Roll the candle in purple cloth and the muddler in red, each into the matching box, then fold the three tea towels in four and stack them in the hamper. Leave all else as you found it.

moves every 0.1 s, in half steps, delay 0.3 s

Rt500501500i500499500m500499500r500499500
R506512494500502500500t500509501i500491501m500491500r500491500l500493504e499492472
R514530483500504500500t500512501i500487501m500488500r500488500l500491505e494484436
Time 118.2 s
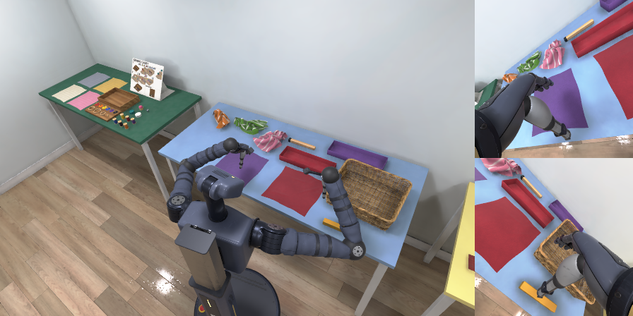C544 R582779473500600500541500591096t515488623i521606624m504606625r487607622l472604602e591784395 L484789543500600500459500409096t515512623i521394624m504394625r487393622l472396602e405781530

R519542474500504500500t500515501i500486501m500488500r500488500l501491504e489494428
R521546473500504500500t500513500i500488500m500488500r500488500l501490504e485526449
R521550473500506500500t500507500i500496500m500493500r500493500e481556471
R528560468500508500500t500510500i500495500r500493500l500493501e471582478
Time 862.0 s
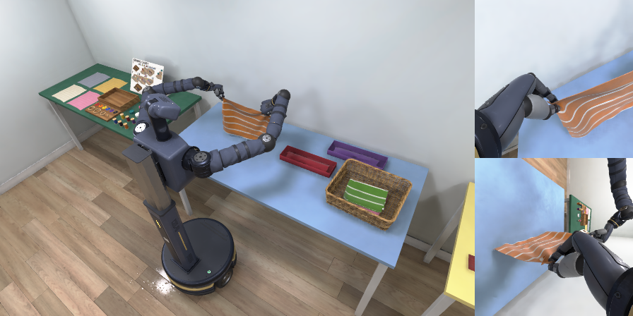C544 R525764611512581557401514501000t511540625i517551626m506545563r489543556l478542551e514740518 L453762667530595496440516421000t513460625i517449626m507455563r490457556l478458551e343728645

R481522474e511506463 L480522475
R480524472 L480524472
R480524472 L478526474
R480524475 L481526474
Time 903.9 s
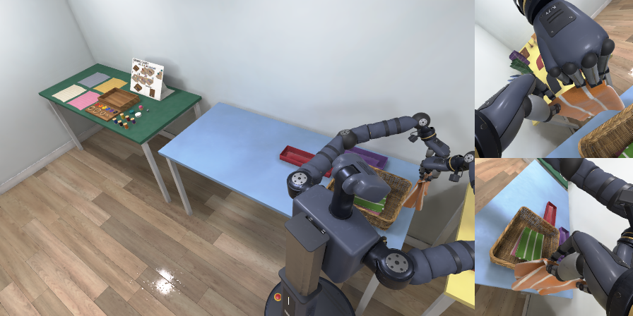C544 R679756456499599512433491574000t514535625i517550625m507545563r490543556l478541551e685732361 L698756473505600493433509574000t516459623i516444624m507455563r490457556l478458551e606731502

hold
hold
hold
hold
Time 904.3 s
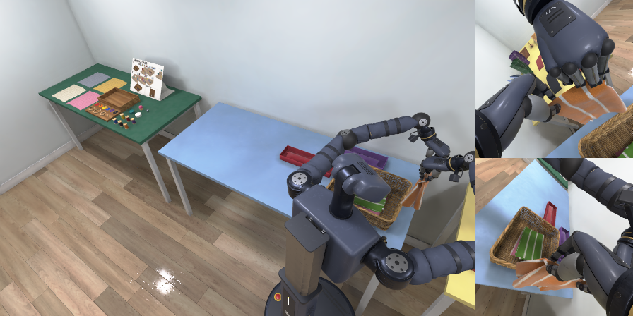C544 R679756456499599512433491574000t514535625i517550625m507545563r490543556l478541551e685732361 L698756473505600493433509574000t516459623i516444624m507455563r490457556l478458551e606731502

hold
hold
hold
hold
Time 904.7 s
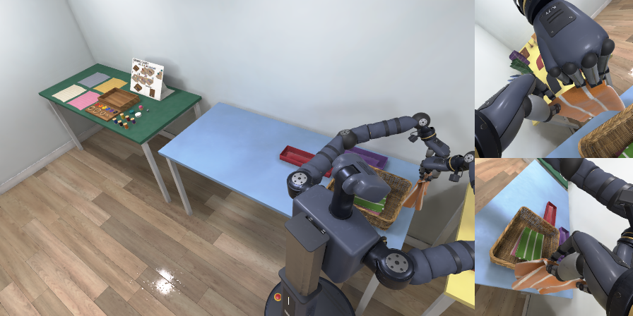C544 R679756456499599512433491574000t514535625i517550625m507545563r490543556l478541551e685732361 L698756473505600493433509574000t516459623i516444624m507455563r490457556l478458551e606731502

hold
hold
hold
hold
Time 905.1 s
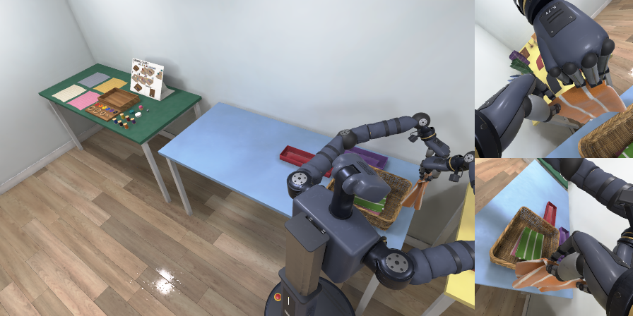C544 R679756456499599512433491574000t514535625i517550625m507545563r490543556l478541551e685732361 L698756473505600493433509574000t516459623i516444624m507455563r490457556l478458551e606731502

R505508491499494499500 L501508496500494500500
R511518483499488499500 L503518491500488500500
R512526481499486499500 L503524491501484499500
R510530484497484497500 L501528493501484499500
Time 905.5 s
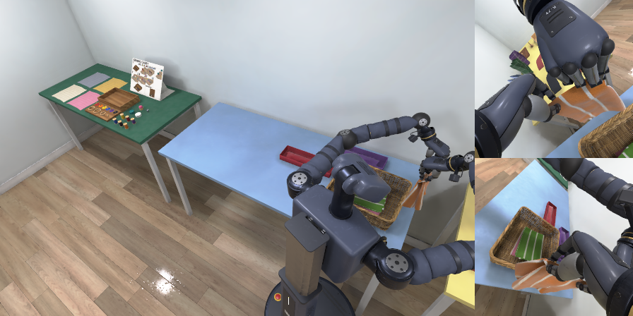C544 R679756456499599512433491574000t514535625i517550625m507545563r490543556l478541551e685732361 L698756473505600493433509574000t516459623i516444624m507455563r490457556l478458551e606731502

R504536490496486496500 L499534496500488500500
R498542493496490496500 L494542497500490500500
R497548494496492496500 L493548499499492499500
R497550494496492496500e501514501 L493550499499492499500
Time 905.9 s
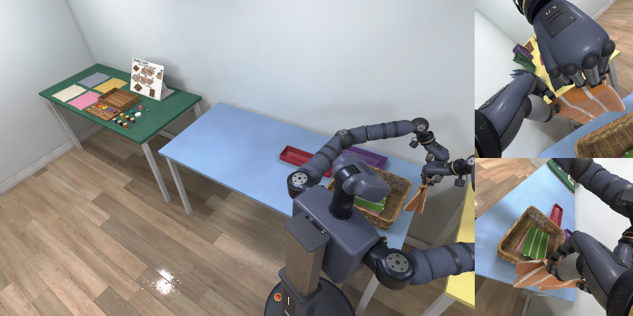C544 R682761453500599510426493567000t514535625i517550625m507545563r490543556l478541551e686735360 L698761471507600494426509567000t516459623i516444624m507455563r490457556l478458551e603733505

R497544497496494496500 L493544502500492500500
R497534500497494494500 L490534504500494500500
R492522506497496494500 L485524510501496501500e483502514
R483514512 L478516515
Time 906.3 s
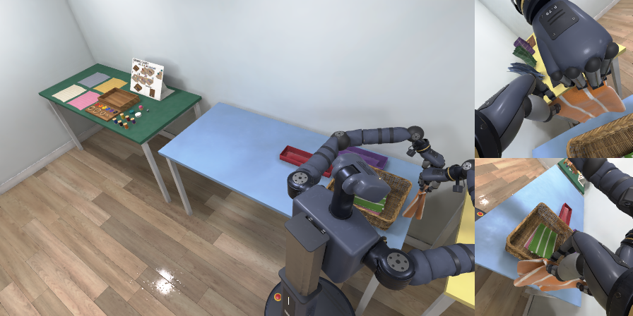C544 R681771451502600507421497562000t515535625i517550625m507545563r490543556l478541551e686739361 L697771471507600494422509562000t516459623i516444624m507455563r490457556l478458551e601738508

R472510520499500499500 L468508522
R462510528499500499500 L461508529
R453506535499500499500 L455506535501500501500
R447506541499500499500 L451506539
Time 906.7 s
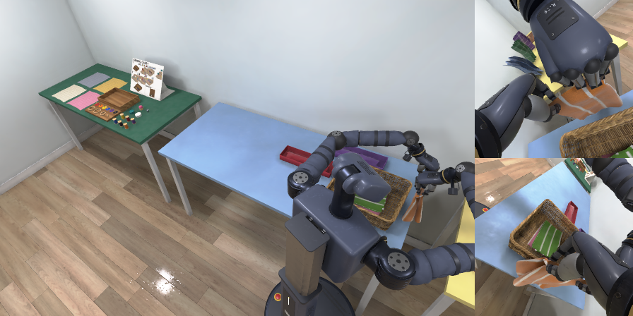C544 R680776452505600505420501560000t515535625i517550625m507545563r490543556l478541551e686740362 L694777473507600495420508559000t516459623i516444624m507455563r490457556l478458551e597739512

R444506544500500497500e491488541 L447506541500500503500
R443506542500500497500 L447506541500500503500e448498528
R444506541499500499500 L448508539
R448508539499500499500 L453506538501500501500
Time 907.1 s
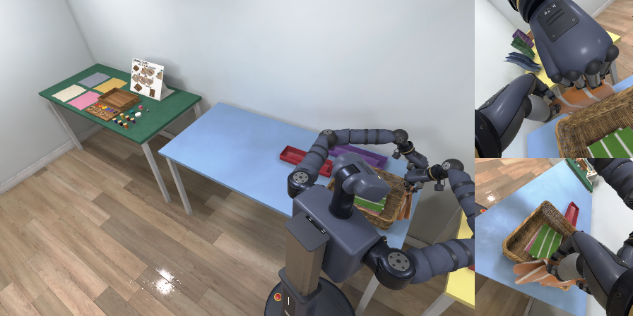C544 R671778460506600504420503560000t515535625i517550625m507545563r490543556l478541551e685741369 L685778480506600496420507559000t516459623i516444624m507455563r490457556l478458551e588741518

R455512535 L455512535
R460514531500500497500 L461514532501500504500
R462518528499500496500 L465518528501500504500
R467520526 L467520526
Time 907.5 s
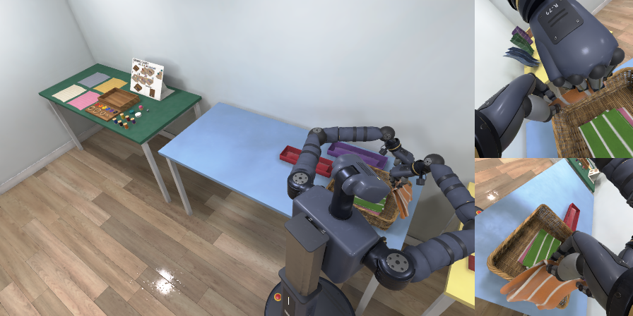C544 R659780469508600503420505559000t514535625i517550625m507545563r490543556l478541551e682739378 L674780489505600496420506559000t516459623i516444624m507455563r490457556l478458551e577742524

R467522526499500499500e486500531 L467522526503500503500
R468524525 L469524523
R471524522500500497500 L471526522
R472526520 L474526522501500504500
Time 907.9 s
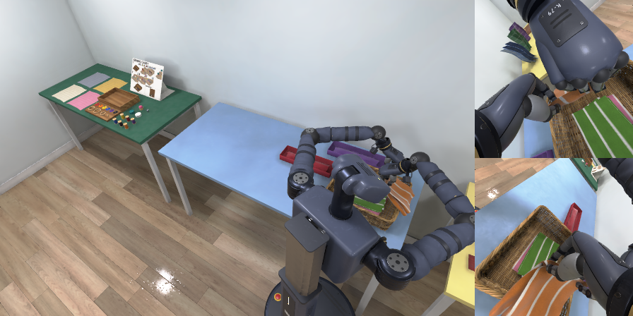C544 R651784475510600501420507559000t514535625i517550625m507545563r490543556l478541551e680740385 L666784495503600497420504559000t516459623i516444624m507455563r490457556l478458551e569744527

R474526519499500499500 L476524519
R476524519499500499500 L478524517
R478522517 L479524516501500501500
R482520513500500497500 L482520516
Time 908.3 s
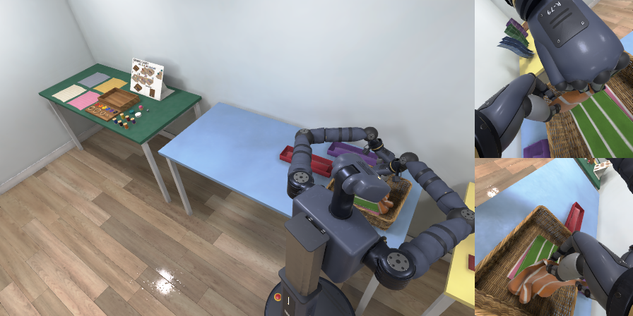C544 R645789480511599501420509559000t514535625i517550625m507545563r490543556l478541551e677741391 L659789500502600499419502559000t516459623i516444624m507455563r490457556l478458551e563746528

R490512507 L489512509
hold
R499500499
hold
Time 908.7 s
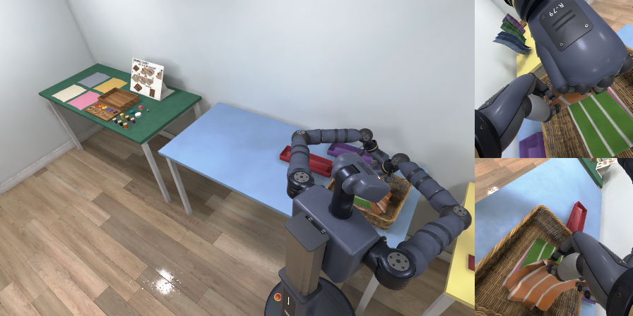C544 R640794484513599500420510559000t514535625i517550625m507545563r490543556l478541551e674743396 L655794504500600500419500559000t516459623i516444624m507455563r490457556l478458551e559748529

hold
hold
hold
R499506501 L499506501501500501500
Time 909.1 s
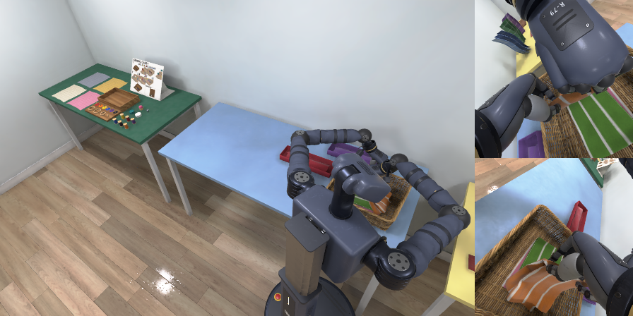C544 R640795484513599500420511559000t514535625i517550625m507545563r490543556l478541551e674743396 L654795504500600500419500559000t516459623i516444624m507455563r490457556l478458551e558748529

R494512503 L494512503
R492518506499498499500 L492518506
R490520507 L490520507
R487522507499500499500e492500514 L489524509501498501500
R486524509499500499500 L487526510e490498502
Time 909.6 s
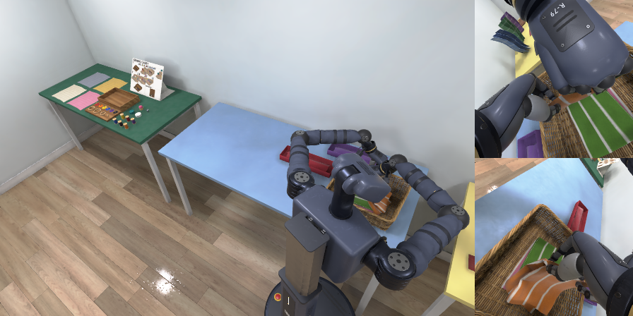C544 R639797485513599500420511559000t514535625i517550625m507545563r490543556l478541551e674744397 L654796505500600500419500559000t516459623i516444624m507455563r490457556l478458551e558748529

R486526512499498499500 L485526510e487498502
R485528510499498499500 L485526513501498501500e489506500
R482530510497498497500e486520517 L482532513e489512500
R483530512e485528519 L482530513503498503500
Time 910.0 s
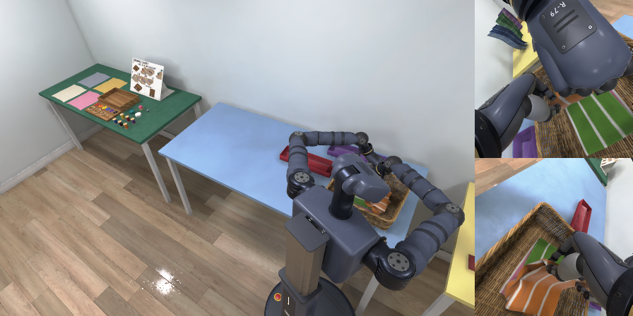C544 R636801487514599498420512558000t514535625i517550625m507545563r490543556l478541551e672745400 L651802507499600501419499559000t516459623i516444624m507455563r490457556l478458551e556750530

R482530513500498497500e483536517 L482530513
R482528513500498497500e482526519 L482528513
R479530513499498496500e481520517 L480528515500500503500
R479528513e481516520 L480528515501498504500
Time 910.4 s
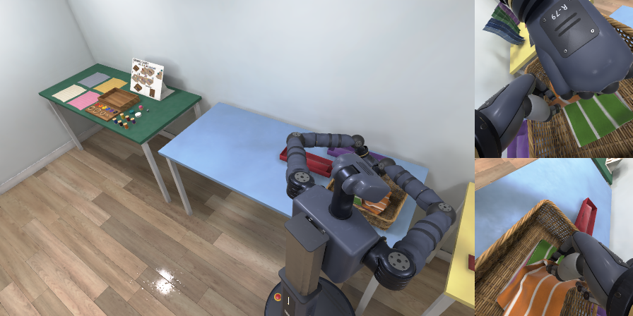C544 R633808489515599497419514557000t514535625i517550625m507545563r490543556l478541551e669749404 L647808510497600502418496557000t516459623i516444624m507455563r490457556l478458551e553751530

R480526515499498499500 L480526515
R483526512499498499500e480522515 L482524513501498501500
R482524510499498496500e479528513 L483522512503498503500
R482520510 L482522510
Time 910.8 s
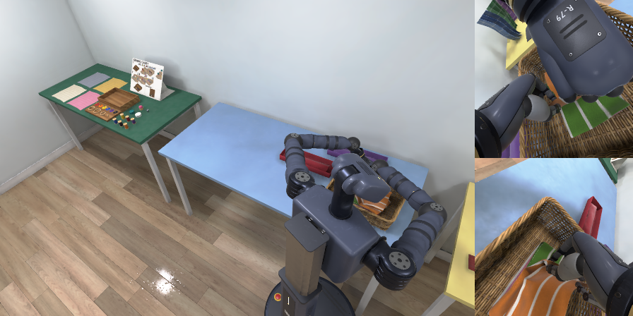C544 R629814493518598496419517556000t515535625i517550625m507545563r490543556l478541551e665754408 L643814513495600503418494557000t516459623i516444624m507455563r490457556l478458551e550753530

R482518510499500499500 L483520512
R485516510499500499500 L483516512501498501500
R486514509500498497500 L487512510503498503500
R492510506500498497500 L490510507
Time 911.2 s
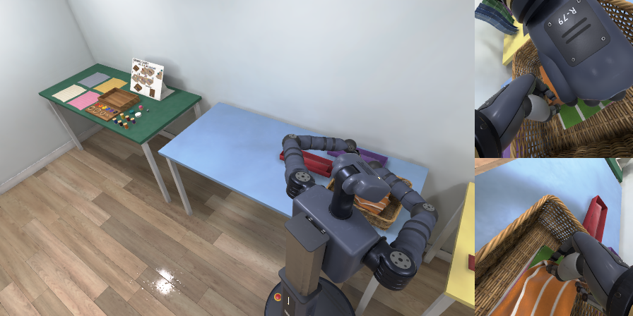C544 R625819495519598495419519555000t515535625i517550625m507545563r490543556l478541551e660759411 L639819516494600504417492556000t516459623i516444624m507455563r490457556l478458551e547754530

R494506503 L494506503
hold
hold
hold
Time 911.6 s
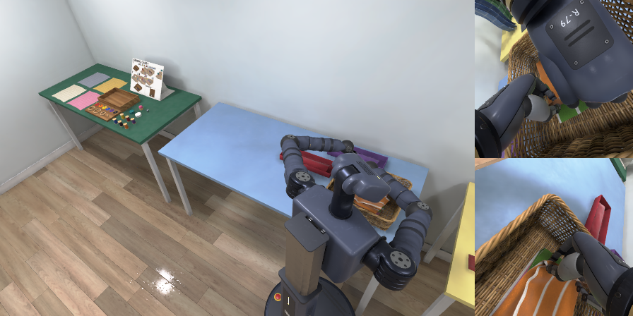C544 R623822497521598494418521554000t514535625i517550625m507545563r490543556l478541551e657760414 L637822518492600505417491555000t516460623i516444624m507455563r490457556l478458551e545754530

Rt501511497i501491497m500500501r499500501 Lt500494498i501507498m500500501l500500501
Rt501502499i500502500m500499505r500498503l500499501 Lt500503500i500498500m499499503r500500503l501502502
Rt500492500i498516501m500498508r500499505l501498505 Lt499513501i499489501m499500506r500504506l501503505
Rt501489500i498521501m500500506r500499505l501498508 Lt500516501i499486501m500501506r500503508l501502507
Rt500489500i498517499m500500506r500499504 Lt500513501m500501505
Ri499507499m500499503r500500502 Lr500499503
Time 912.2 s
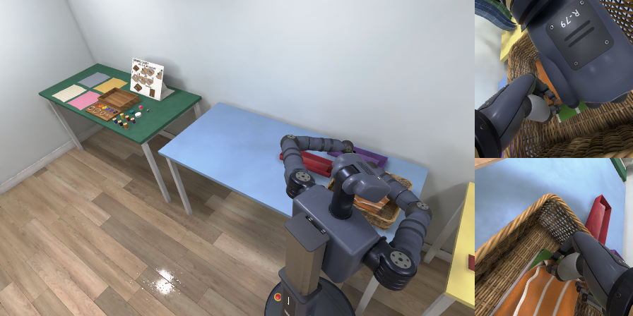C544 R623822497521598494418521554000t514535624i517552626m507544566r490542558l478541552e656760414 L637822518493600505417491555000t516461623i516443624m506455565r490457558l478460552e545755530

Rt500498500m500500503r500500502 Lm500500502r500500502l500500502
Rr500500502 Lm500500502
Rr500500502 Lm500500502
Rr500500502 Lm500500502
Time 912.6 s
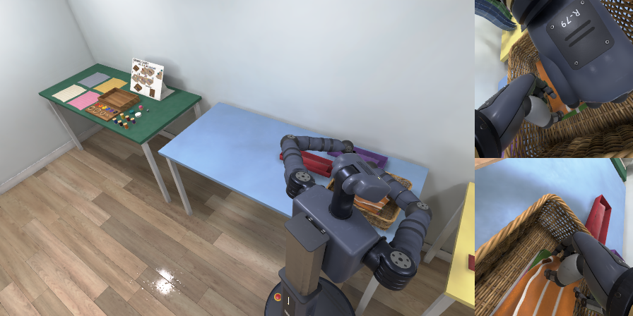C544 R623822497521598494418521554018t515524624i515570625m507543573r490541563l479539559e656760414 L637822518493600505417491555018t515476624i515430626m506456571r490459565l479461559e545754530

Rr500499501
Rr500499501 Lm500500501
Lm500501501
hold
Lm500500501
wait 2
R500484500 L500484500
R501466499500500503500 L500468500
R501454499 L501456499
R501452499503500503500 L501452499
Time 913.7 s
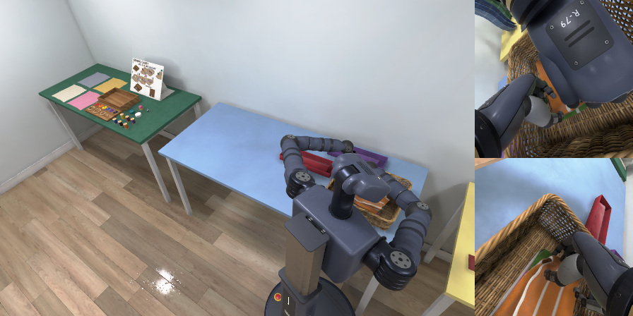C544 R623822497521598494418521554019t515524624i515570625m507544574r490540566l479539559e656760414 L637822518493600505417491555019t515477625i515430626m506456574r490460566l478461560e545754530

R500454497 L501454499497500500500
R501460499 L500462500
R500478500 L500478500
L500492500
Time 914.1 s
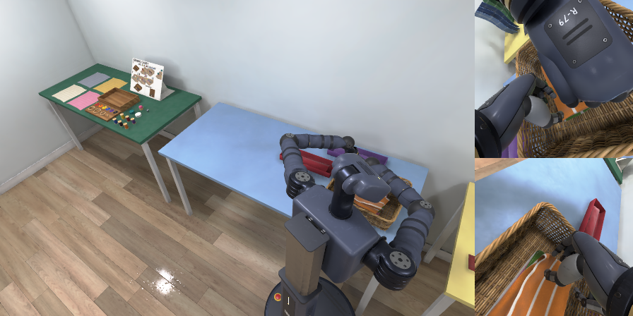C544 R623814497519598495418519554019t515524624i515570625m507544574r490540566l479539559e658756414 L637814518493600505417491555019t515477625i515430626m506456574r490460566l478461560e544752530

R500500500
hold
R501498499501502501500t500496500i500504500 L500498500t500504500i500496500
R501488496501506504500t500495500i500505500 L497488500500498500500t500505500i500495500
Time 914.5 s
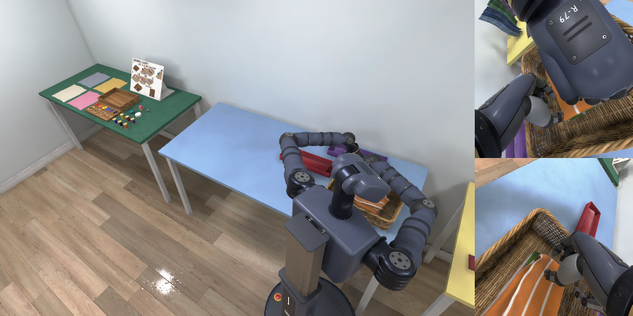C544 R623808497519598496418518554019t515524624i515570625m507544574r490540566l479539559e659754413 L637808518493600504417492555019t515477625i515430626m506456574r490460566l478461560e544751530

R503476491501512504500e517480488 L496476499501494499500
R504466487501518504500e522476483 L494468500500494497500
R505464486504520504500e526482475 L493464502500492497500
R507464484503522506500e525484477 L493464502499492499500
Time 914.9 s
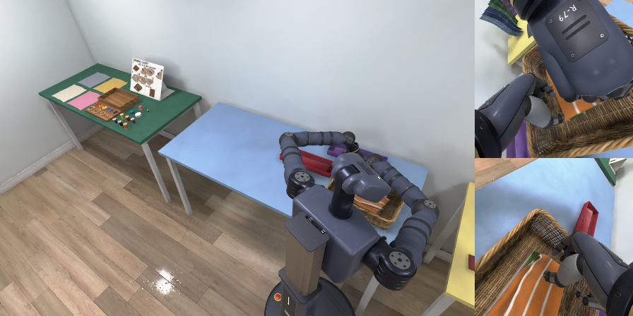C544 R623807496517598496419516557024t515520624i515574625m507544574r490540566l479539559e660754412 L637807518493600504416492554024t515480625i515426626m506456575r490460566l478461560e543750530

R508466483503522506500e526482473 L493464502499492499500
R510470484503524506500e526480470 L493470502500490497500
R511476483503526506500 L490476502500490497500
R511480480503528503500 L490480502499488499500
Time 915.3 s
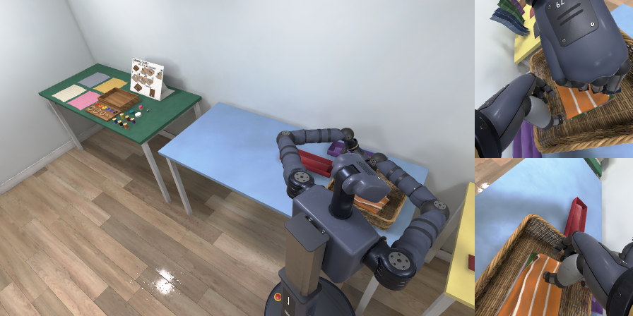C544 R624799493513599495429513569026t515519624i515575625m507544574r490540566l479539559e665749408 L635799518494600503413493549026t515481625i515425626m506456575r490460566l478461560e540748530

R515484478503530503500 L490484502499486499500
R517484477503532503500 L490486502500488500500
R519486477501532501500 L489486503501488499500
R519484477501532501500 L490484502500486497500
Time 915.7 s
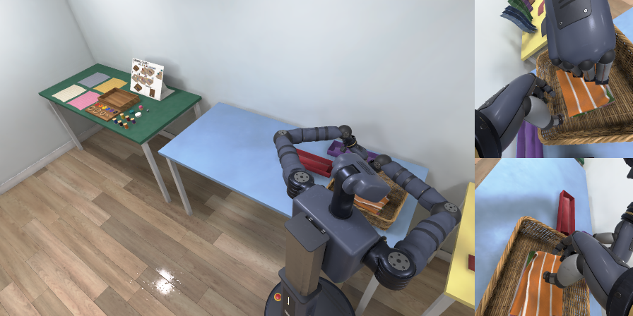C544 R626794489510599496443509582026t515519624i515575625m507544574r490540566l479539559e670745402 L633794519496600502409495542026t515481625i515425626m506456575r490460566l478461560e536746530

R519486477503532503500 L489484503499484499500
R521486476503534503500 L489486503499486499500
R524488475503534503500e515476470 L489488503500486500500
R526490475501532501500e514478471 L487490502500486500500
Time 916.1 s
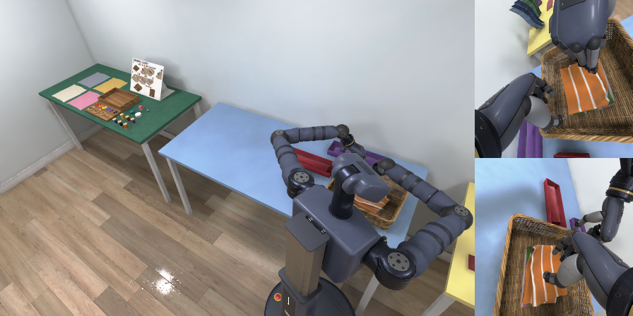C544 R630791484507600496465506593026t515519624i515575625m507544574r490540566l479539559e675742395 L631791519497600502405496532026t515481625i515425626m506456575r490460566l478461560e532745530

R526490475501532501500 L487490502500486497500
R525490474501532501500 L489490503500486497500
R528492474503532500500 L489492503500486500500
R531494474503532500500 L487492502500488500500
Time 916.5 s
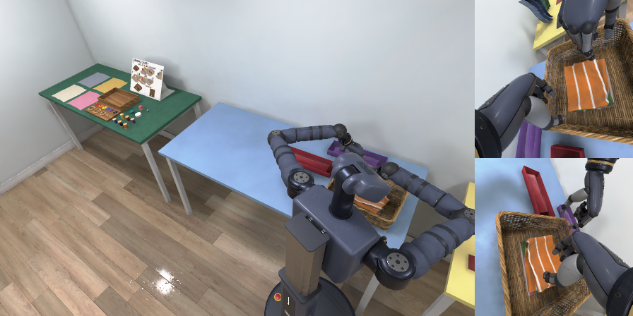C544 R635789479504600497489504599026t515519624i515575625m507544574r490540566l479539559e678738388 L629789520497600501402497522026t515481625i515425626m506456575r490460566l478461560e528744529

R529494475503532503500 L489494503499488499500
R529494475503530503500 L489494503499486499500
R528496477501528501500 L490496502500488500500
R526496478501526501500 L489496503501488499500
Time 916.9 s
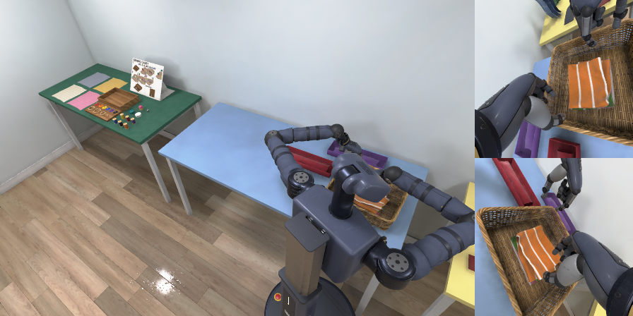C544 R642787473503600498513502599026t515519624i515575625m507544574r490540566l479539559e681736383 L626787520498600501401498512026t515481625i515425626m506456575r490460566l478461560e525744528

R526498478501524501500 L490498502501490499500
R526498481500522500500e504492484 L490498502500490500500
R525500483500520500500e504490484 L493500502499492499500
R524500484501518501500 L492500503499492499500
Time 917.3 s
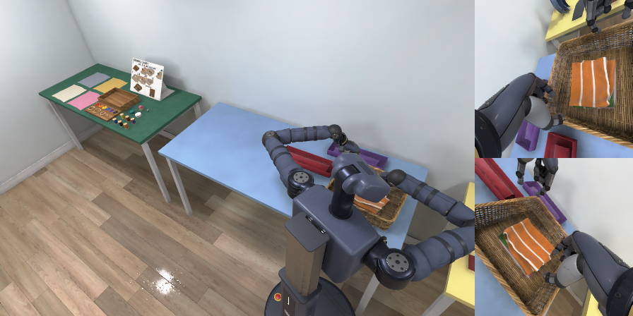C544 R647786469501600500533500594026t515519624i515575625m507544574r490540566l479539559e682736377 L624786521499600501400499503026t515481625i515425626m506456575r490460566l478461560e521743527

R520500485501516501500 L493500502500492500500
R510500490500510500500
hold
hold
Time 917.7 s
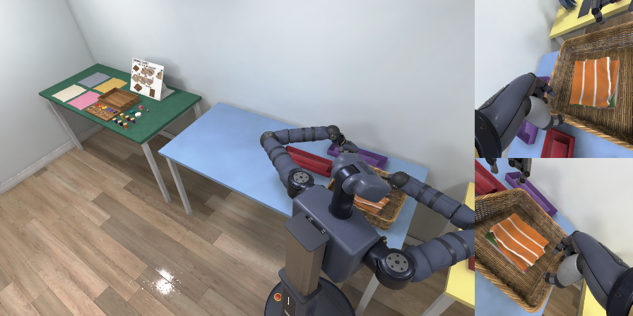C544 R653786465500600501547499588026t515519624i515575625m507544574r490540566l479539559e683735374 L622786522500600500400500496026t515481625i515425626m506456575r490460566l478461560e519743527

hold
hold
R500508508500502500500t500505500i500496500
R499518516501504499500i500495500
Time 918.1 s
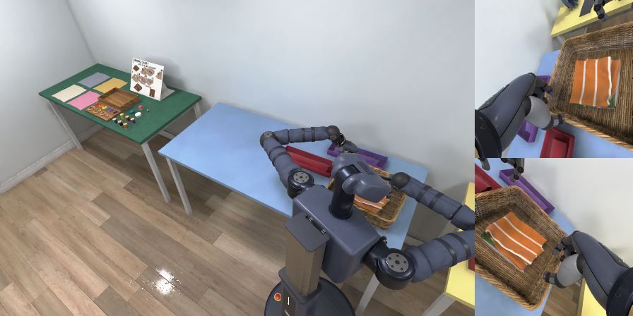C544 R653786464500600500549499587026t515519624i515575625m507544574r490540566l479539559e684735373 L622786522500600500400500495026t515481625i515425626m506456575r490460566l478461560e518743526

R498530523501506499500t500502500i500498500
R496538527503508500500t501505499i501496499m500500499r500500499
R495546528503510500500t500500499i500499500m499500500r499500500
R496550527501512499500t500504499i500496499r500500499
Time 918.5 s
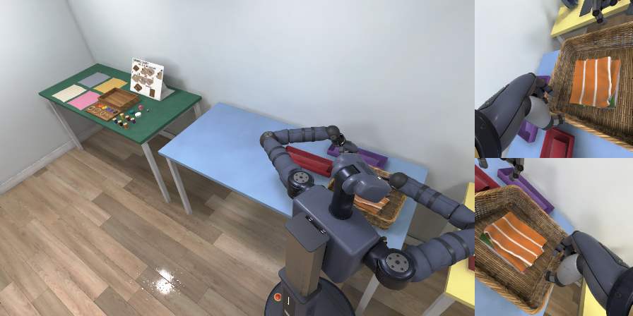C544 R653789466501600501551499586020t515523625i515572625m507544574r490540566l479539559e683736375 L622786522500600500400500495026t515481625i515425626m506456575r490460566l478461560e518743526

R496554521501512499500t501507499i501493499m500500497r500500498l500500498e489526531
R496556516501510499500t501509498i501491498r500500497l501500497
R495556509501506499500t501507499i501493499m500500497r500500497
R494556503t499493502i499506502m500500502r500500502l500500502
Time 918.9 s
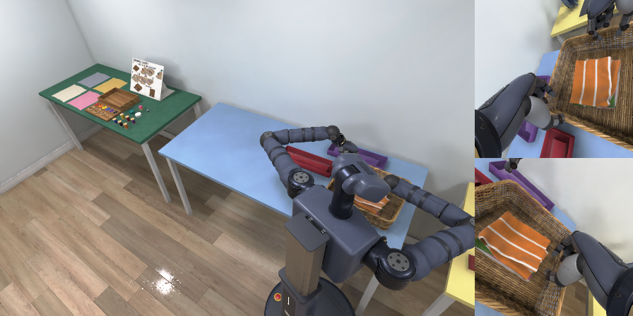C544 R653799472501600502558498582016t515526623i515569625m506544574r490540565l479539559e681742382 L622786522500600500400500495026t515481625i515425626m506456575r490460566l478461560e518743526

R496552501t499491502m500499503r500500502l500500502
R499548501r500500502
R499538501m500500502r500500501l500500501e496518504
R497530500
